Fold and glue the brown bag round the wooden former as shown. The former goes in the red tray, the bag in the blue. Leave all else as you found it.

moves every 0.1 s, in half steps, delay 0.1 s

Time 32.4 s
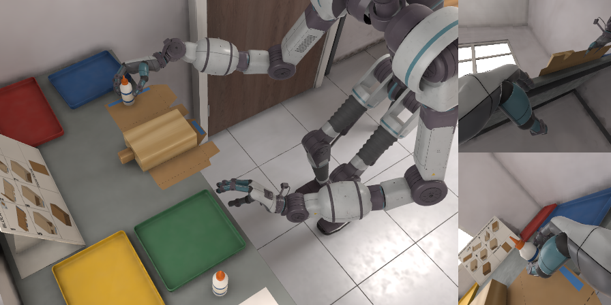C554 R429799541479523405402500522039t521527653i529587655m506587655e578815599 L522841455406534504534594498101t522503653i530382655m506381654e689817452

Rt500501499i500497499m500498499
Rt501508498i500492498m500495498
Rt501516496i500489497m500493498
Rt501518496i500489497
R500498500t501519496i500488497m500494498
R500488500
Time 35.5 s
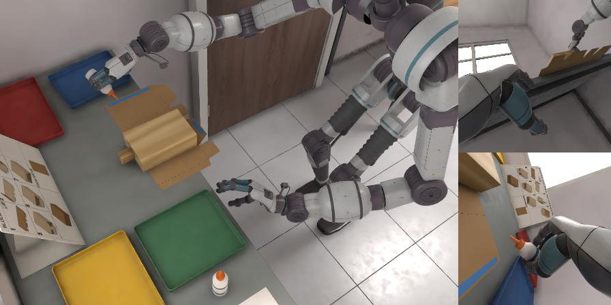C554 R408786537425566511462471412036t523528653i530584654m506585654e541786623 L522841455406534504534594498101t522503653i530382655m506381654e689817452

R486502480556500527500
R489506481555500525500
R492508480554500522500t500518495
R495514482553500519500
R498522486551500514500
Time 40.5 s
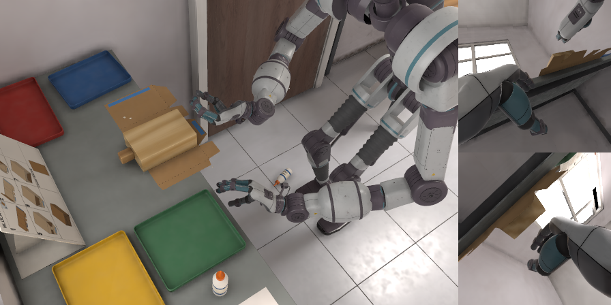C554 R496789521418456535470481407027t522534653i530582655m506582654e589806632 L522841455406534504534594498101t522503653i530382655m506381654e689817452

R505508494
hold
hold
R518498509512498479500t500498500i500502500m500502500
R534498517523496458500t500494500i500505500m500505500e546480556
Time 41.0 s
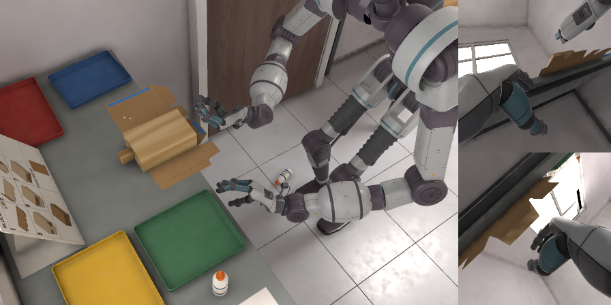C554 R498791518418451530479476405027t522534653i530582655m506582654e586805634 L522841455406534504534594498101t522503653i530382655m506381654e689817452

R548506519528494447500t500491500i500509500m500508500e550474562
R547520514526492446500t500489500i500511500m500510500e533472552
R542538505526490446500t500489500i500511500m500511500e508472542
R538548499526488448500t500492500i500508500m500509500e482472531
R536558495527488449500t500495500e460474523
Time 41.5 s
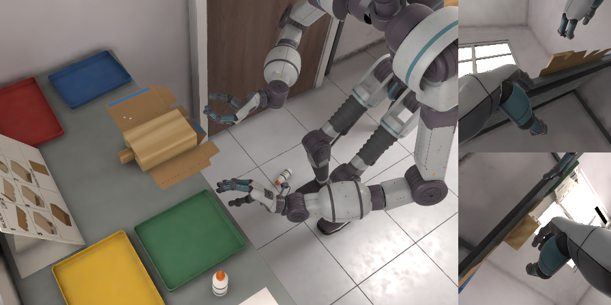C554 R507796521403484518481507402050t521523653i530594655m506593654e594798646 L522840455406534504534594498101t522503653i530382655m506381654e689817452

R531560491528488447500e439474510
R525560485528486447500e425476499 L500500500
R518556482528486447500e415478487
R511552481530486448500e407480477
R506542478530484448500
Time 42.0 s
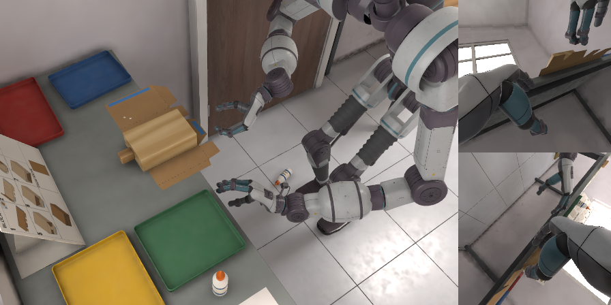C554 R516813518403525507503536407060t521518653i530598655m506599654e579792649 L522841455406534504534594498101t522503653i530382655m506381654e689817452

R500530478530484448500
R497518479532484449500
R494506479534484450500
R492498480535484451500
R494490481537484451500
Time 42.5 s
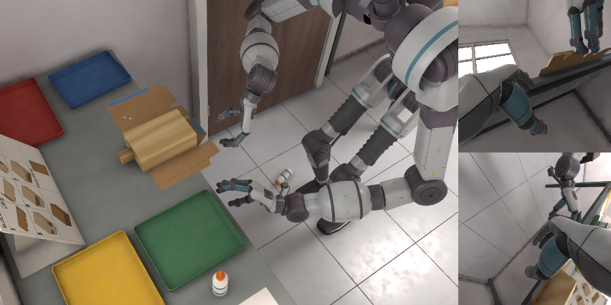C554 R518822513422562505536552422060t521518653i530598655m506599654e556788638 L522841455406534504534594498101t522503653i530382655m506381654e689817452

R495486484539484452500
R499492484540484455500
R501498485538486459500
R501500489527492473500
hold
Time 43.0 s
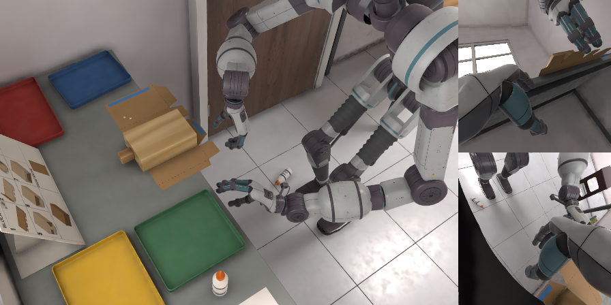C554 R519821510449584518568553449060t521518653i530598655m506599654e538786616 L522841455406534504534594498101t522503653i530382655m506381654e689817452

hold
hold
hold
hold
R498502499
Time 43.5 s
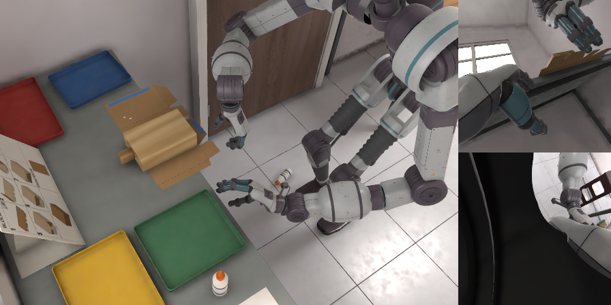C554 R519821509453585522571552452060t521518653i530598655m506599654e536786612 L522841455406534504534594498101t522503653i530382655m506381654e689817452

R498502499
R498502499
hold
hold
hold
R505510509498480495500
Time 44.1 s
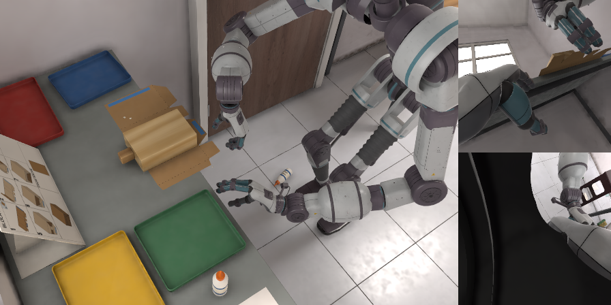C554 R519821509453585523571552452060t521518653i530598655m506599654e536786612 L522841455406534504534594498101t522503653i530382655m506381654e689817452

R508520520495462491500
R509526527496452489500
R510524525496452489500e504486533
R509524522497452487500
R509526522495452487500
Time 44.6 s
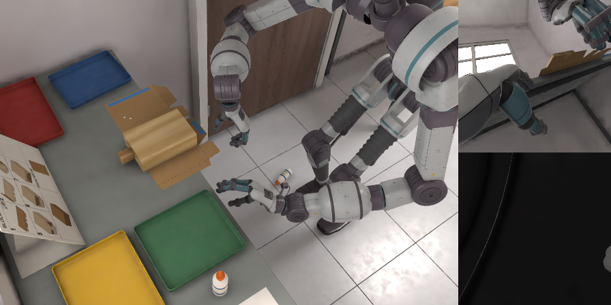C554 R521826513454589506585545474060t521518653i530598655m506599654e536783619 L522841455406534504534594498101t522503653i530382655m506381654e689817452

R506526523495452488500
R506526525496454489500
R506524523496454489500
R506524519497456487500
R505516513499472493500
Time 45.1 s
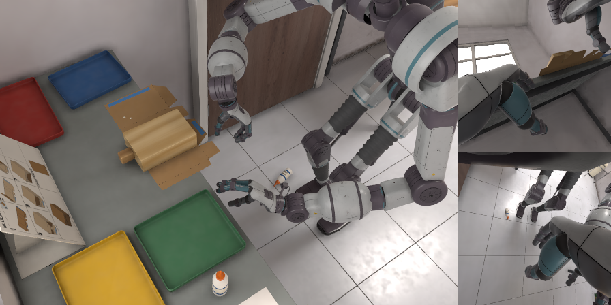C554 R523832518466593485593536511060t521518653i530598655m506599654e536779626 L522841455406534504534594498101t522503653i530382655m506381654e689817452

hold
R502500501500498500500
hold
hold
hold
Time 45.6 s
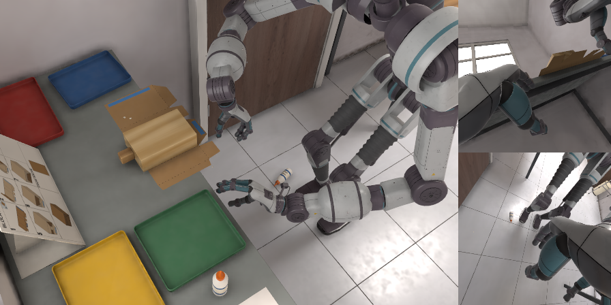C554 R524834519472594480592533523060t521518653i530598655m506599654e536778627 L522841455406534504534594498101t522503653i530382655m506381654e689817452

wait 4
B500501500
B500505500
B499511500
R503498499 B499518500
B498524500
B498529500
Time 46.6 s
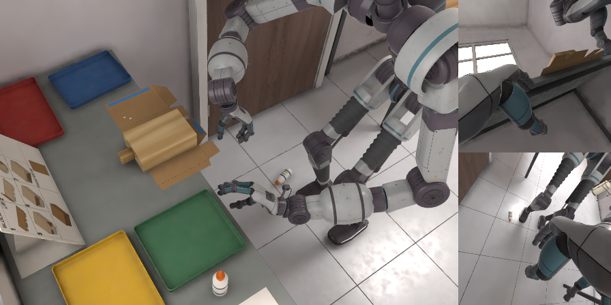C554 R526834516472594480592533523060t521518653i530598655m506599654e538778624 L524841452406534504534594498101t522503653i530382655m506381654e691817449

B498532500
B498535500
B498536500
B498537500
B498537500
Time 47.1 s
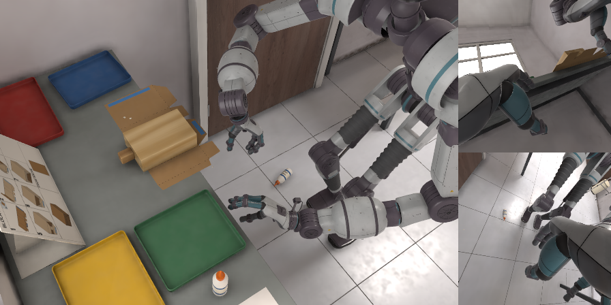C554 R536834500472594480592533523060t521518653i530598655m506599654e549778606 L534841436406534504534594498101t522503653i530382655m506381654e702817432

B497536500
B497534500
B498530500
B499526500
B499520500
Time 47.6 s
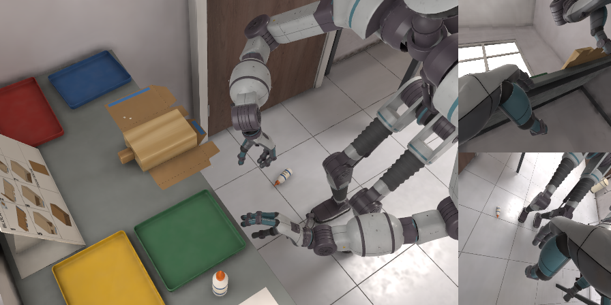C554 R545834487472594480592533523060t521518653i530598655m506599654e556778594 L543841422406534504534594498101t522503653i530382655m506381654e710817420

R497502501 B499515500
B499509500
hold
hold
hold
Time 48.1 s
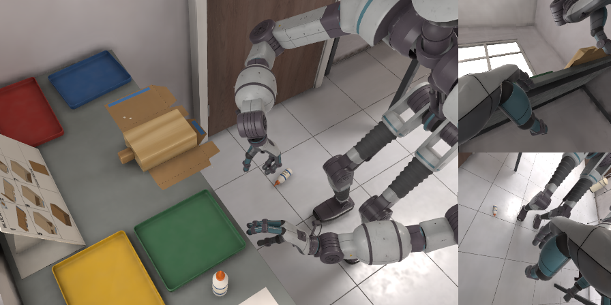C554 R549834481472594480592533523060t521518653i530598655m506599654e560778589 L547841416406534504534594498101t522503653i530382655m506381654e714817414

R506512514501526498500t500498500i500502500m500502500
R514520527502552496500t500497500i500503500
R516526535502564496500t500497500
R511526537501564498500
R507530535503564499500
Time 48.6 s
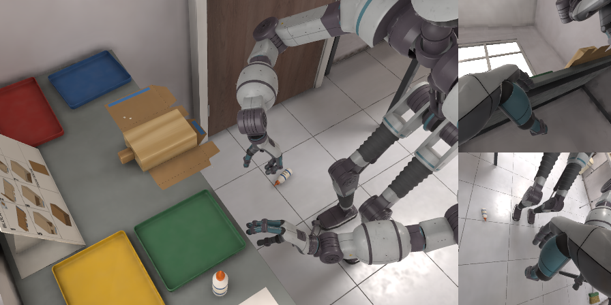C554 R551838486469594490595531496064t521516653i530600655m506600654e565778595 L547841417406534504534594498101t522503653i530382655m506381654e714817414

R503530535504566502500
R505530536503564504500
R503530539505564504500
R502532546506564505500
R502534546505564507500
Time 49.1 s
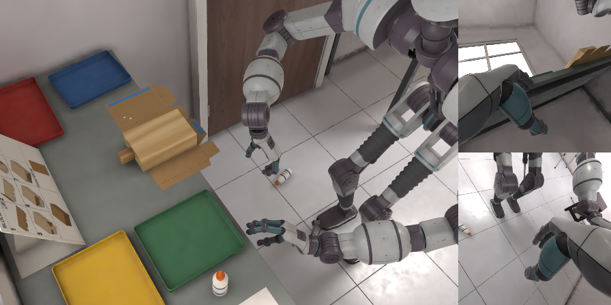C554 R552845496468594513577534446065t521515653i530601655m506601654e575778606 L547841417406534504534594498101t522503653i530382655m506381654e714817414

R504534551507562508500
R505534554508562511500
R507538559508562511500
R509540563509562513500e559502538
R511540568508562515500e565504536
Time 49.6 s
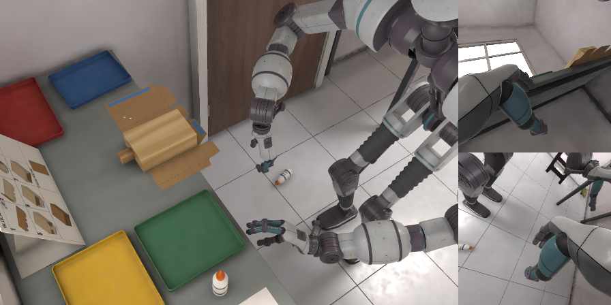C554 R554854510476590536533543416065t521515653i530601655m506601654e587778616 L547841417406534504534594498101t522503653i530382655m506381654e714817414

R516542572510562516500
R520544577510560516500
R525544581509560518500
R529546586511560519500
R532546589511560519500
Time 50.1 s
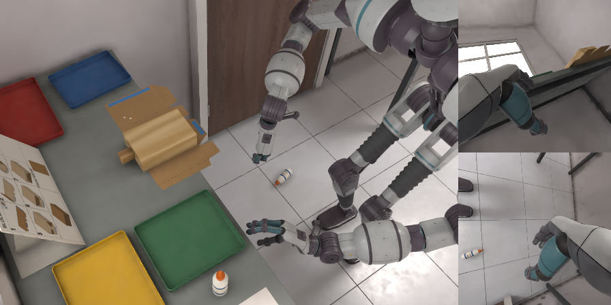C554 R558865529490584553479551416065t521515653i530601655m506601654e604778625 L547841417406534504534594498101t522503653i530382655m506381654e714817414

R538546590512560521500
R544546593511560523500
R548546593508560524500
R551546592508560524500
R556546590508558524500
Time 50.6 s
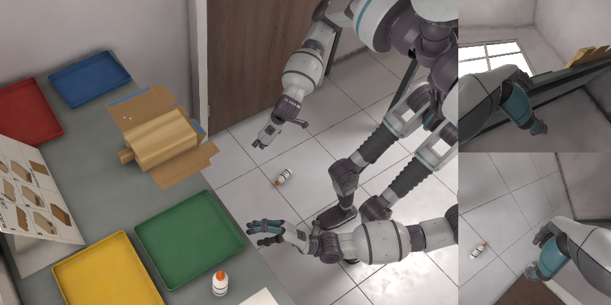C554 R569876552508579560431548446065t521515653i530601655m506601654e629779630 L547841417406534504534594498101t522503653i530382655m506381654e714817414

R561546585507558526500
R563544580505558527500
R564542574503558526500e621510472
R564538565502558528500e617508466
R565538554499558529500e615510456
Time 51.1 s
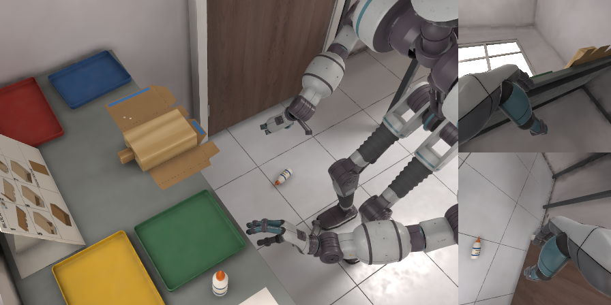C554 R584888573522581554405531493065t521515653i530601655m506601654e659781627 L547841417406534504534594498101t522503653i530382655m506381654e714817414

R564536542495556529500
R559534534492556530500
R553532524490556530500
R547532514485554531500e591510433
R535532506481552531500e576508437
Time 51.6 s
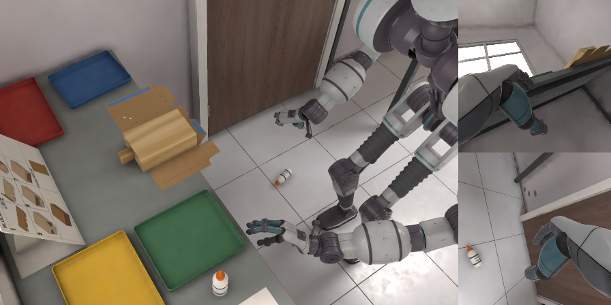C554 R599897583524590536409508541065t521515653i530601655m506601654e687783613 L547841417406534504534594498101t522503653i530382655m506381654e714817414

R523532503478548527500e562508441
R513520500484530519500e538506459
R504508500494512508500
hold
hold
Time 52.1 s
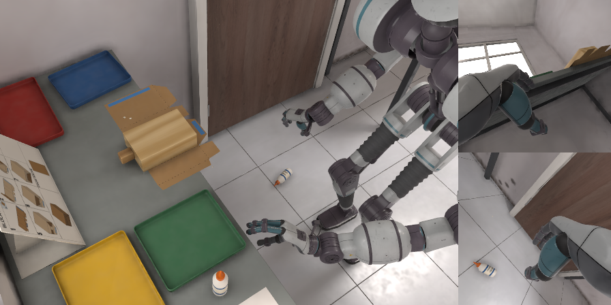C554 R604903583515597516427500568065t521515653i530601655m506601654e700784602 L547841417406534504534594498101t522503653i530382655m506381654e714817414

R501500498
hold
R501500498
R502500496
hold
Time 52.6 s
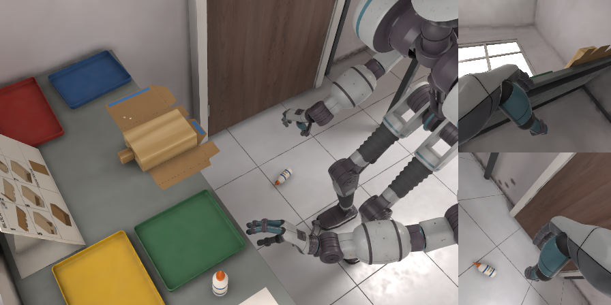C554 R604903583515597516427500568065t521515653i530601655m506601654e700785602 L547841417406534504534594498101t522503653i530382655m506381654e714817414

hold
hold
R502502501 L500502500
R503508504e499506502 L502510501e502508501
R504516502e499514502 L502520501e502516501
R504526502e498522499 L502528501e502526501
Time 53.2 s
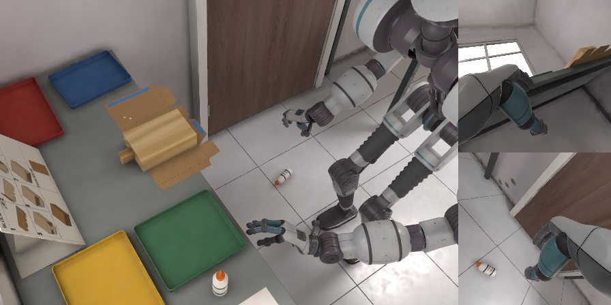C554 R604904583515597517427500568065t521515653i530601655m506601654e700786602 L547842417406534504534594498101t522503653i530382655m506381654e714819414

R502532501e498530499 L500532500e501532503
R502540501501500498500e496536498 L502542501501500498500e501540503
R502546501e495540496 L502550501e501542503
R500554500e495544493 L500554500e496542503
R500550500e495540496 L500550500e496542503
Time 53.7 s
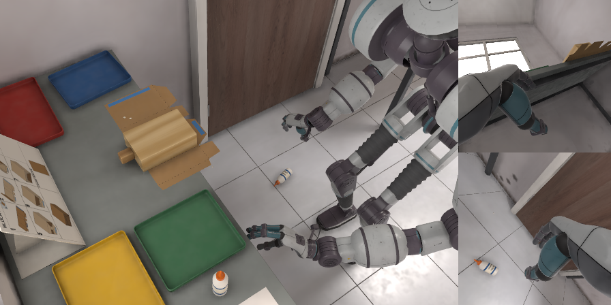C554 R605913583516597517427500568065t521515653i530601655m506601654e700793601 L547852417407535504535594499101t522503653i530382655m506381654e714826415

R500542500e496538498 L498542499e497542501
R500542500e498538499 L500542500e498542499
R498544499e497540496 L500544500e500542500
R498546499e497540496 L500546500e499542502
R500544500e497538496 L498544499e497542501
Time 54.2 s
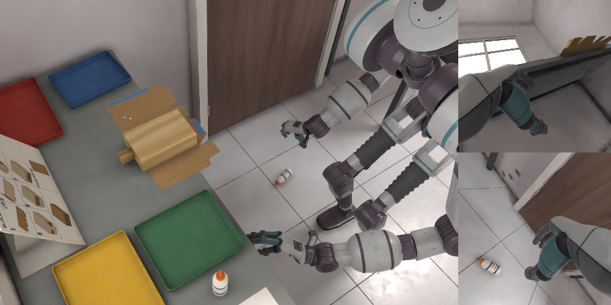C554 R605926583516597517427500568065t521515653i530601655m506601654e698805600 L547865417406535504535594499101t522503653i530382655m506381654e714839415

R502542501e498536499 L500544500e498542499
R500544500e496538498 L500544500e500542500
R498544499e496538498 L500544500e500542500
R498546499e495540496 L500546500e499542502
R500544500e497538496 L500544500e499542502
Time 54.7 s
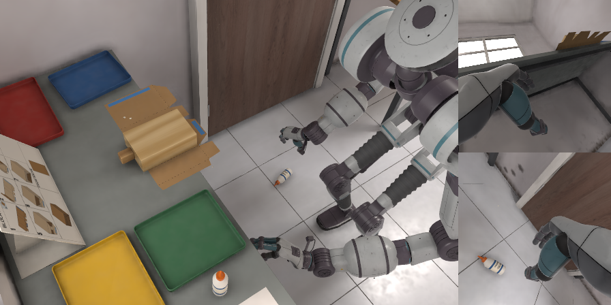C554 R605936583516597517427500568065t521515653i530601655m506601654e698813599 L547875417406535504535594499101t522503653i530382655m506381654e713848415

R502544501e497538496 L500546500e497542501
R502542501e496536498 L500544500e498542499
R500542500e496536498 L500542500e500542500
R498544499e495538497 L500542500e498542499
R498542499e495538496 L500542500e498542499
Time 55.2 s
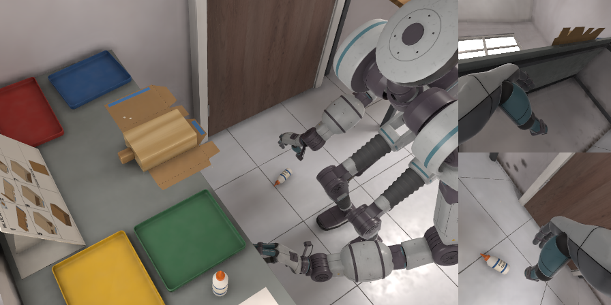C554 R605948583516597517427500568065t521515653i530601655m506601654e697823599 L547887417406535504535594499101t522503653i530382655m506381654e713858415

R500540500e496536498 L500540500e501542498
R500540500e496536498 L500540500e501544498
R500542500e496538498 L500542500e501546498
R500546500e497540496 L500546500e498546499
R500546500e495540496 L498546499e498546499
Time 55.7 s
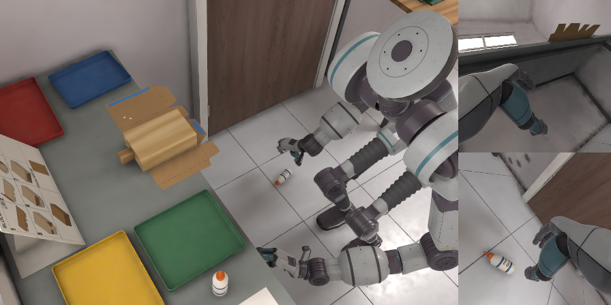C554 R605959583516597517427500568065t521515653i530601655m506601654e696833598 L547898417406535504535594499101t522503653i530382655m506381654e713870415

R498544499e495538497 L498544499e498546499
R498544499e495538497 L498542499e500546500
R498542499e496538498 L500540500e501546498
R498542499e497538496 L500540500e501546498
R498538499e496536498 L498536499499500502500e501546498
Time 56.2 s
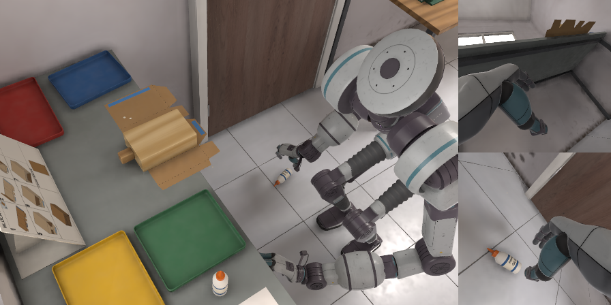C554 R605970583516597517427500568065t521515653i530601655m506601654e695843597 L547909417406535504535594499101t522503653i530382655m506381654e713881414

R498532499e497532501 L498530499e502544496
R498524499499500502500e499524502 L498522499e504536497
R498516499e499514502 L500512500e503520499
R498506499 Le500506500
hold
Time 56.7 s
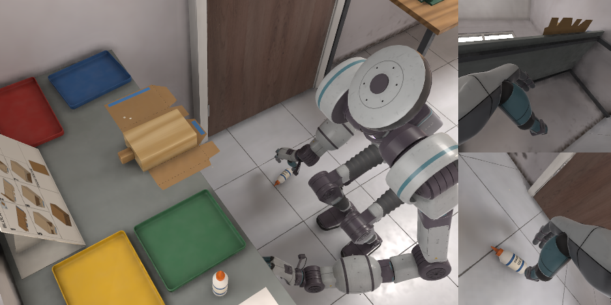C554 R604978582515597516427500568065t521515653i530601655m506601654e694850597 L546915417406534504534594499101t522503653i530382655m506381654e714891414

hold
hold
hold
R500536491493500505500e490512497
R499568484488500512500e479522498
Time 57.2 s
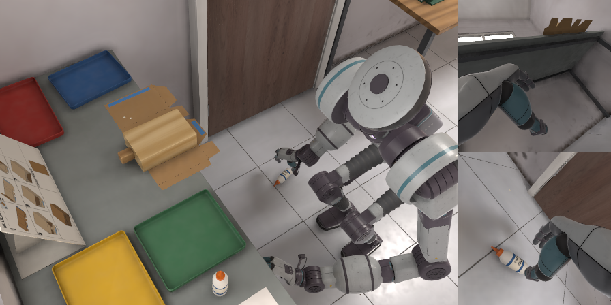C554 R604978582515598516427500568065t521515653i530601655m506601654e694850597 L547915417406534504534594498101t522503653i530382655m506381654e714891414

R499582484487500514500e467530499
R498574490491500509500e472532493
R500568496494500504500e478534482
R501562498e482534478
R503548499e485526481
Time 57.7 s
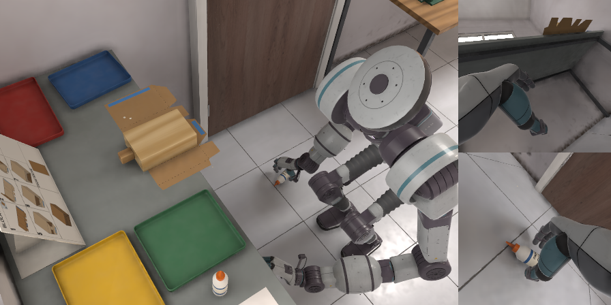C554 R603999579508599508427500568065t521515653i530601655m506601654e687859594 L547915417406534504534594498101t522503653i530382655m506381654e714891414

R501534498e489520486
R500522500e494512490
R498516499e495510493
Re497504496
hold
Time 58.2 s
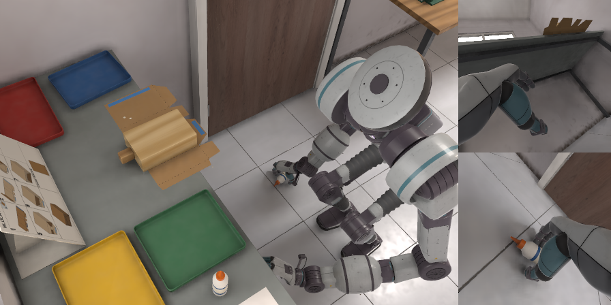C554 R603999579507599508427499568065t521515653i529600654m506601654e685862592 L547916417406534504534594499101t522503653i530382655m506381654e714891414

hold
Ri501502500
R502504501t500503500i501499500m500499500
R502494501t500502500m500500501
R502484501t500508500i500495500m500498500
R502486501t501514499i500491500m500496500
R500494500t501520498i500487499m500493499
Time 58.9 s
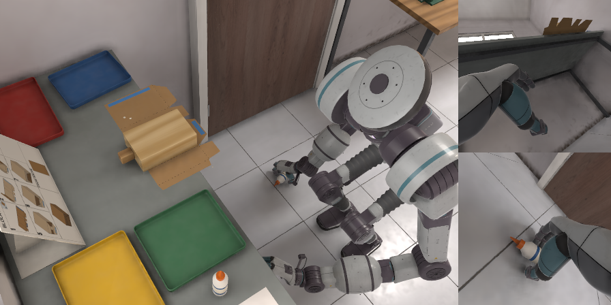C554 R603999579507599508427500568061t522518653i530599654m506600655e686861592 L547916417406534504534594498101t522503653i530382655m506381654e714891414

Rt500498500i500499500m500498500
Rt499496501i500500501m500497501
Ri500502501m500495501
Rt500498500m500491500
Rt500499500i500501500m500489500
